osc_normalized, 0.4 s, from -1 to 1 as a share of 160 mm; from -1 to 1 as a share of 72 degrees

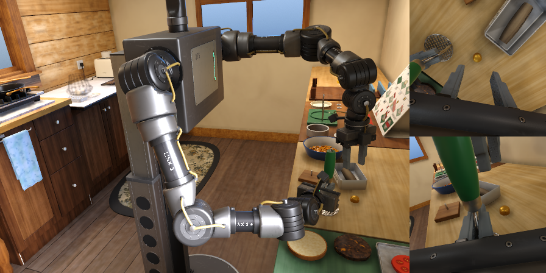R 529 -8 76, 34 93 -14, 94 -34 0, 5. L 596 54 135, 5 -2 -100, 79 61 3, 46. Base. Camera 493 -923 632, -35 85 -39, 93 35 -7

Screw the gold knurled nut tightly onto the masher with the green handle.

[0.000, 0.000, 0.000, 0.000, 0.000, 0.000, 1.00, 0.071, -0.052, -0.292, 0.002, 0.035, 0.399, 0.16, 0.000, 0.000, 0.000]
